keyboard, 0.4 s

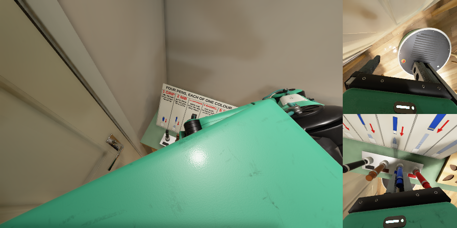R 96 750 252, 2 100 8, 100 -2 -1, 17. L -295 968 -122, 0 100 0, 90 0 43, 110. Base. Head -26 60. Camera 1674, 0 87 50, 100 0 0

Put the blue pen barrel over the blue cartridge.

R> w1 e16 x17
